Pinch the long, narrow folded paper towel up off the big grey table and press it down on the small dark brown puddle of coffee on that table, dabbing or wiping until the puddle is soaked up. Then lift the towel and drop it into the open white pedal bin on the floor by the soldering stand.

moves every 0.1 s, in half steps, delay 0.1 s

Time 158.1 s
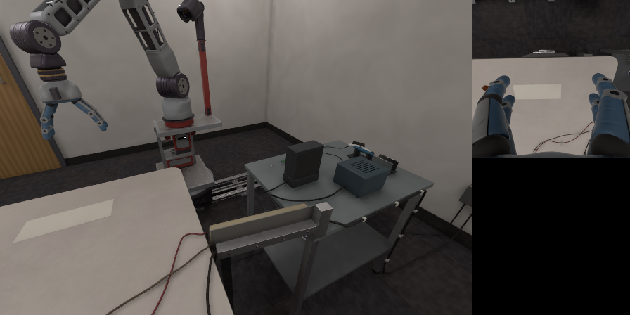C528 R370549399500600500591500540126t518426647i518574647m482574647r482426647e401439475

hold
B500495500
B500482500
B500466500
B500457500
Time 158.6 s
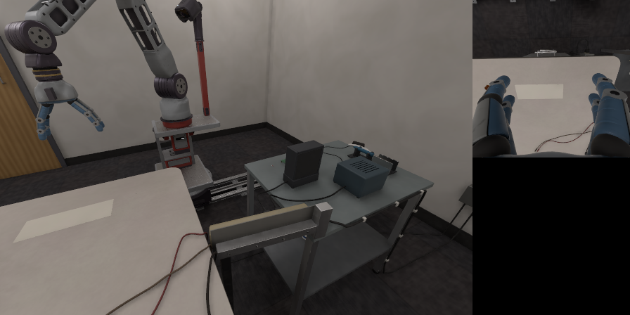C528 R363549396500600500591500540126t518426647i518574647m482574647r482426647e394439472

B500459500
B500471500
B500488500
hold
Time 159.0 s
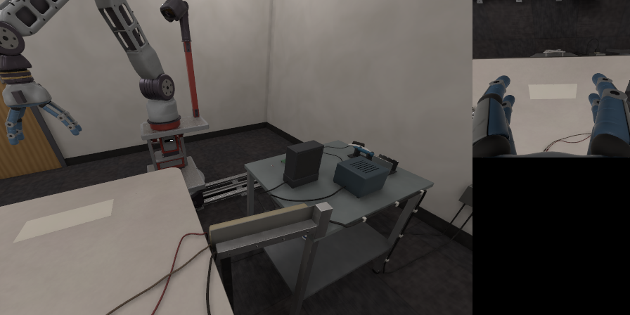C528 R351549391500600500591500540126t518426647i518574647m482574647r482426647e382440467

hold
hold
hold
hold
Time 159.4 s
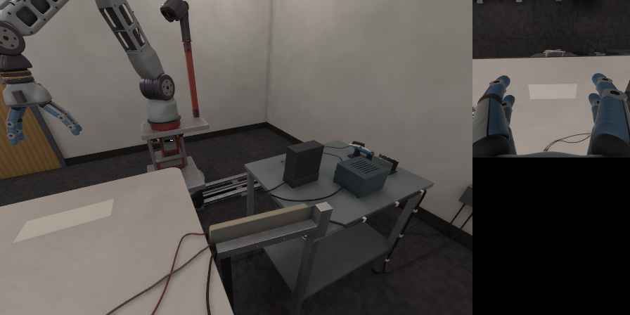C528 R352549391500600500591500540126t518426647i518574647m482574647r482426647e383440467

R501506496
R504512491
R508522481
R512530475
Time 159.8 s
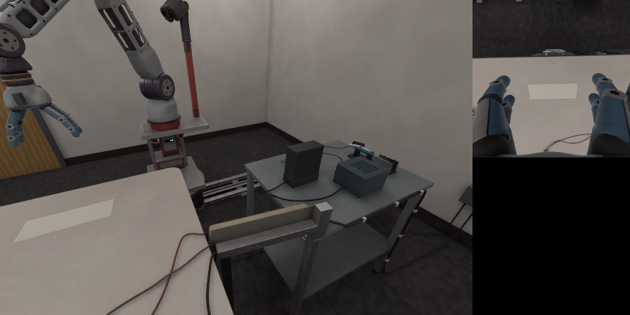C528 R353552389500600500591500540126t518426647i518574647m482574647r482426647e383441465

R515542467
R518548462
R520554456
R521558454
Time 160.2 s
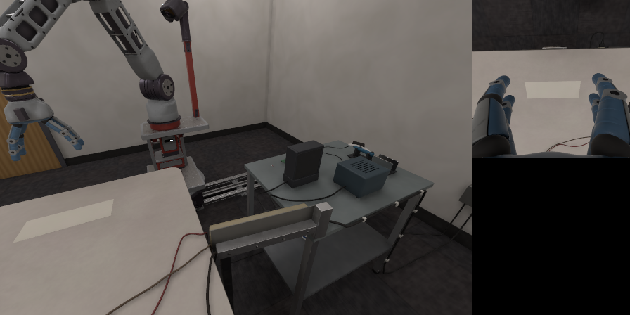C528 R357562381500600500592500540126t518426647i518574647m482574647r482426647e382446455

R521560451
R522560450
R523560448
R521558451
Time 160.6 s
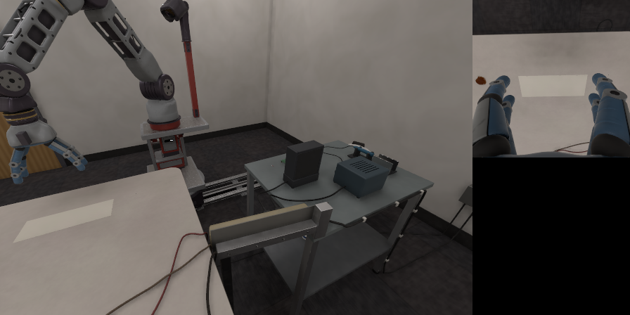C528 R361573372500600501591500540126t518426647i518574647m482574647r482426647e381452446

R520554456
R518550459
R515544464
R512536472
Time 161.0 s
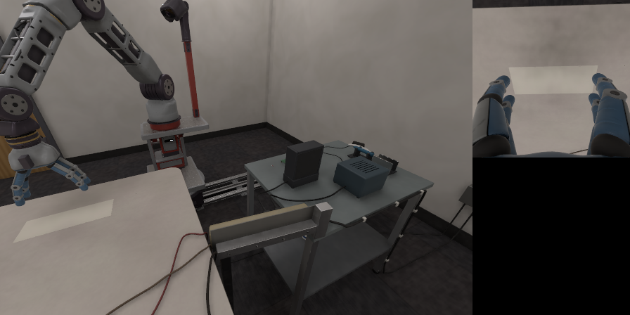C528 R365585362500600500591500540126t518426647i518574647m482574647r482426647e382463433

R509524480
R506516487
R502508494
R501502498
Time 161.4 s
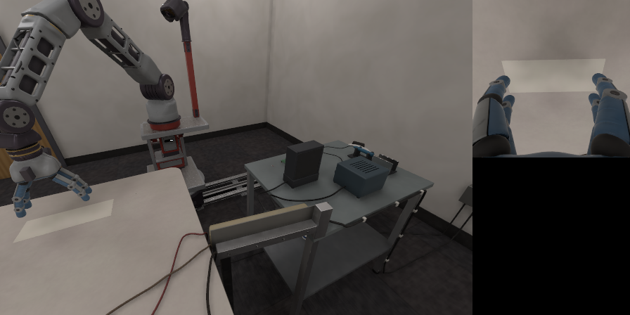C528 R366589359500600500591500540126t518426647i518574647m482574647r482426647e382466430

hold
hold
hold
hold
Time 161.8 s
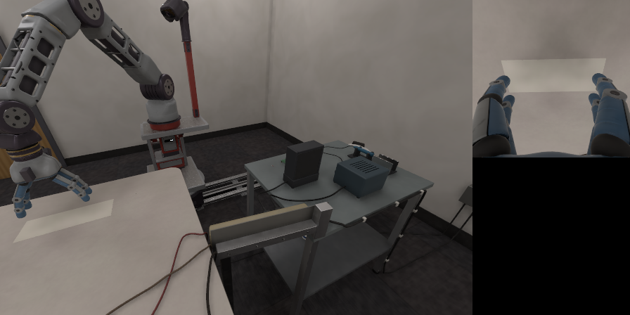C528 R366589359500600500591500540126t518426647i518574647m482574647r482426647e382466430

R500504500
R502510501
R502512501
R502512501
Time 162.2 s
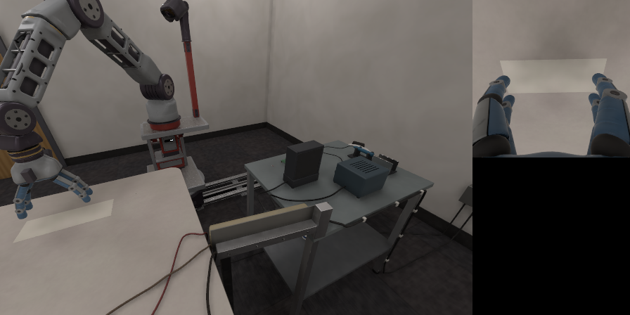C528 R366590359500600500591500540126t518426647i518574647m482574647r482426647e382467429

R502512501
R503512499
R501512498
R501512498
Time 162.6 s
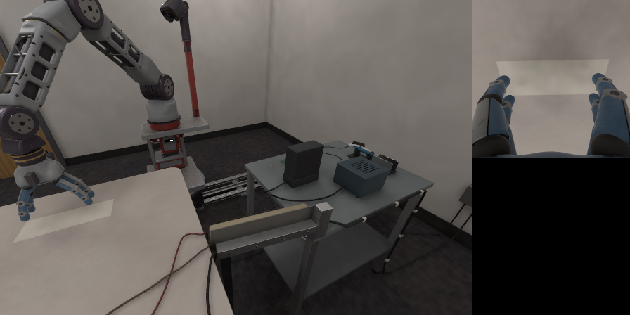C528 R367593359500600500591500540126t518426647i518574647m482574647r482426647e382468428

R500512500
R502510501
R502512501
R501512498
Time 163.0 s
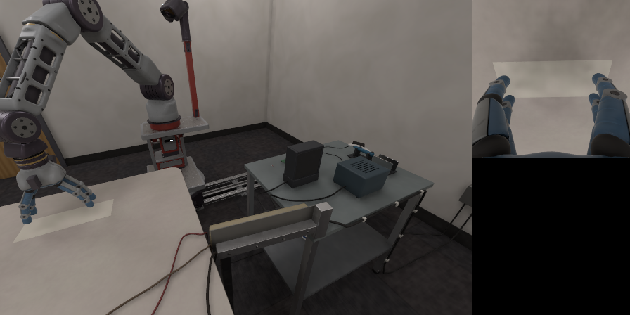C528 R367596359500600500591500540126t518426647i518574647m482574647r482426647e382469427

R501512498
R500510500
R502512501
R502512501
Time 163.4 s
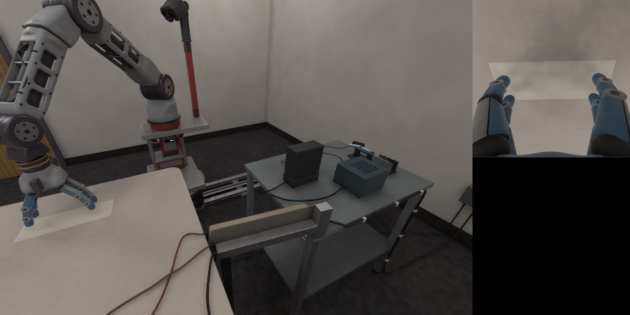C528 R367598359500600500591500540126t518426647i518574647m482574647r482426647e382470426

R500512500
R500510500
R500512500
R500510500
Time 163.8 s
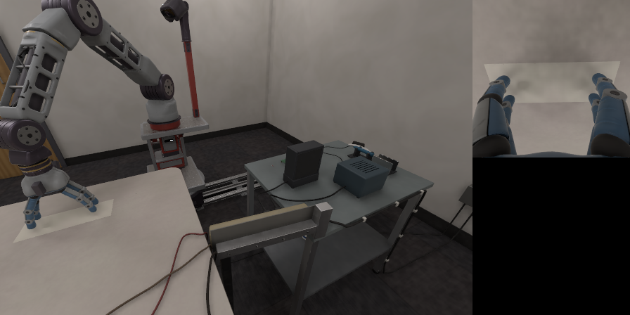C528 R367601359500600500591500540126t518426647i518574647m482574647r482426647e382472425

R500510500
R500506500
R500506500
R500504500
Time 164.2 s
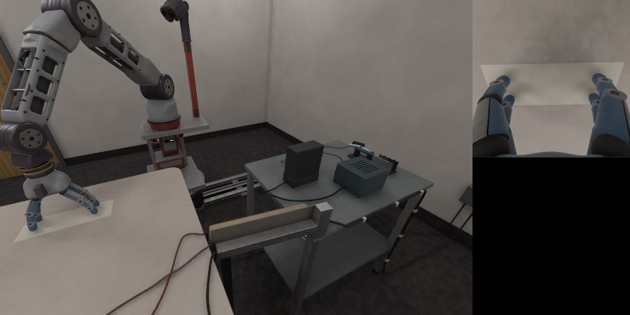C528 R367602359500600500591500540126t518426647i518574647m482574647r482426647e382473424

R500504500
R500502500
R500504500
R500504500
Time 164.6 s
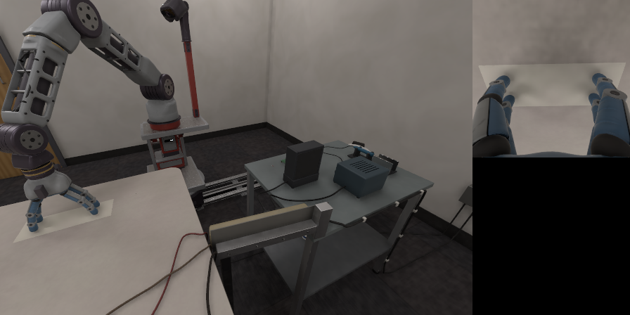C528 R367603359500600500591500540126t518426647i518574647m482574647r482426647e382473424

R500504500
R500504500
hold
R500500500
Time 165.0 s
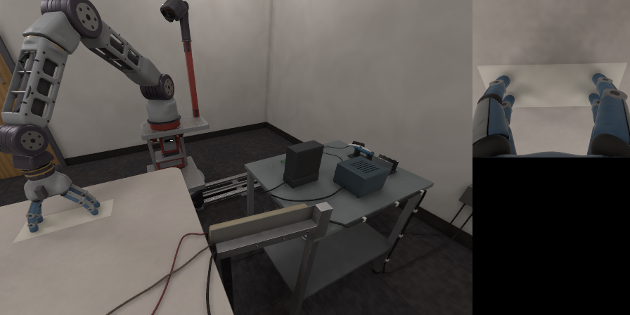C528 R367603359500600500591500540126t518426647i518574647m482574647r482426647e382474424

hold
hold
hold
hold
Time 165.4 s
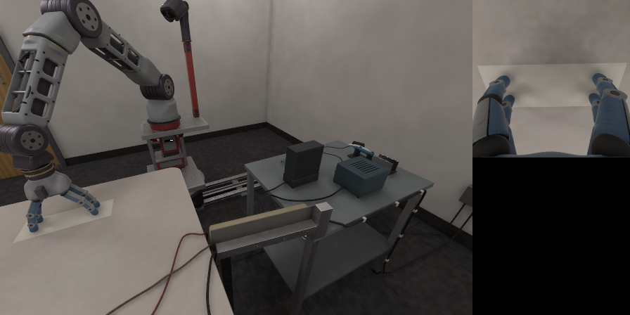C528 R367603359500600500591500540126t518426647i518574647m482574647r482426647e382474424

hold
hold
R500502500
R500504500
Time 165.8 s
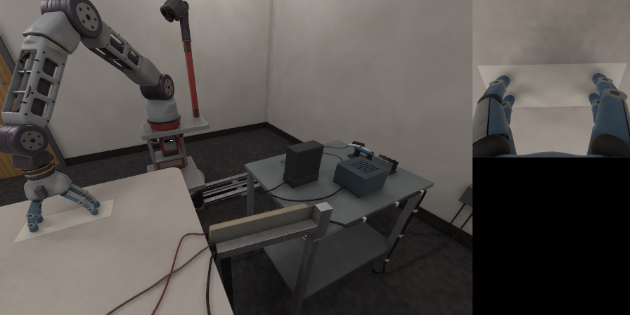C528 R367603359500600500591500540126t518426647i518574647m482574647r482426647e382474424

hold
R500506500
hold
hold
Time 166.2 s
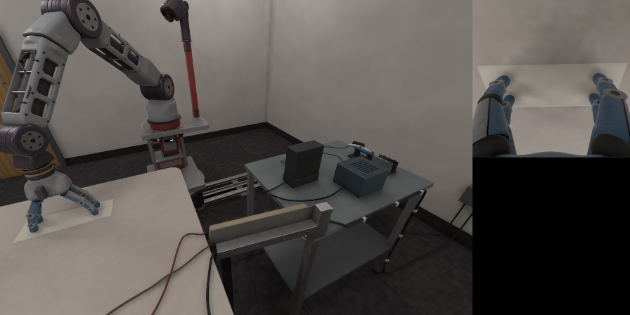C528 R367603359500600500591500540126t518426647i518574647m482574647r482426647e382474424

Rt500503500i500497500m500497500r500503500
Rt500505500i500495500m500495500r500505500
hold
Rt500505500i500494500m500494500r500505500
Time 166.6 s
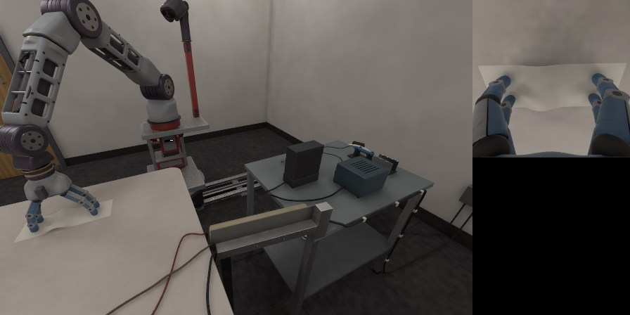C528 R367603359500600500591500540126t518429646i518571646m482571646r482429646e381474424

Rt500505500i500494500m500494500r500506500
Ri500494500m500494500r500506500
R502506501t500504501i500493501m500493501r500506501
Rt500504501i500493501m500493501r500507501
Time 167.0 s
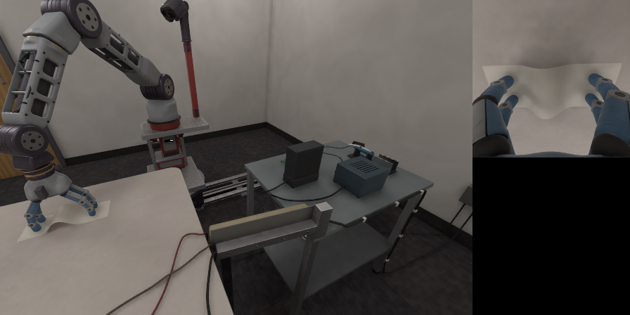C528 R367603359500600500591500540117t518433646i518566646m482566646r482434646e382474424

Ri500493501m500493501
Rt500504500i500493500m500493500r500506500
Rt500504500i500493500m500494500r500506500
R500506500i500493501m500494501r500506501
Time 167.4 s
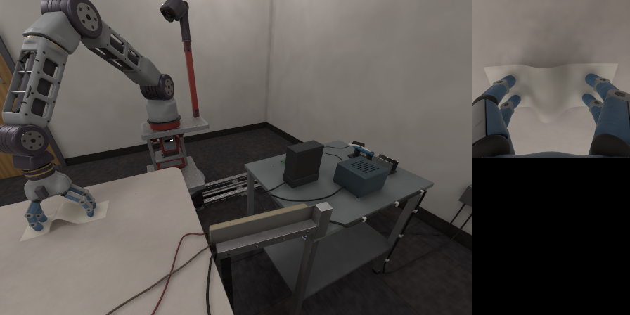C528 R367603359500600500591500540107t518437646i518560646m482560646r482439646e382474424

Rt500504500i500493501m500493501r500507501
Rt500504500i500493501m500493501r500507501
Rt500504500
Rt500504500i500494500m500494500r500506500
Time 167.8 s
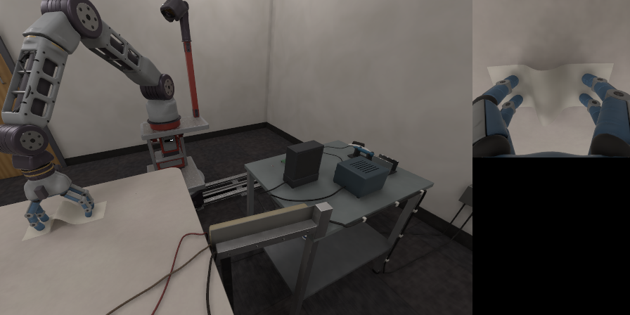C528 R367603359500600500591500540098t518442646i518556646m482555646r482442646e382474424

Ri500494500m500494500r500506500
Rt500503500i500494500r500506500
Rt500504500i500493500m500494500r500507500
Rt500504500i500493501m500494501r500507501
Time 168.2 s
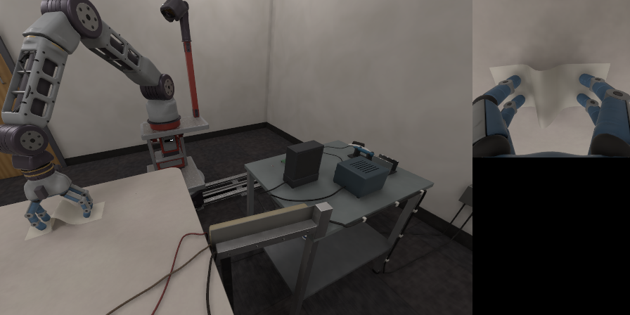C528 R367603359500600500591500540090t518445646i518551646m482551646r482447646e382474424

Rt500504500i500493501m500494501r500507501
Rt500504500i500494501m500494501r500507501
R499506502t500504500i500494500m500494500
Rt500504500r500506500
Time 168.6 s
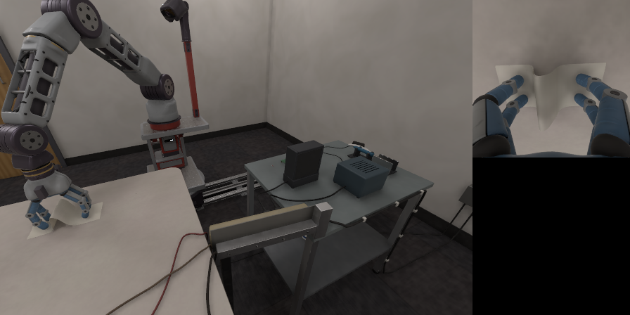C528 R367603359500600500591500540079t518450646i518546646m482546647r482452646e381474424

Rt500504500i500495500m500495500r500505500
R502506501t500504500i500495500m500495500r500506500
Rt500503500i500494500m500495500r500506500
Rt500504500m500495500r500506500
